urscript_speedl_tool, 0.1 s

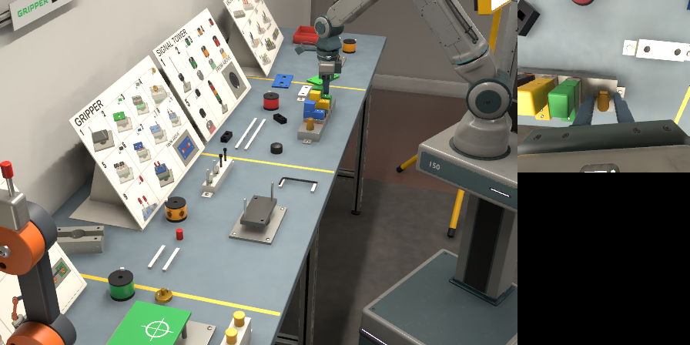R 210 853 1956, 0 100 0, 11 0 99, 33. Base. Camera 899, 0 50 86, 100 0 0

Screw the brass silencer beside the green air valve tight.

speedl(in_tool([0.002, 0.000, 0.007, 0.01, -0.01, -2.06]), a=5)
rq_move(178)
set_base([0.000, 0.000, 0.00])
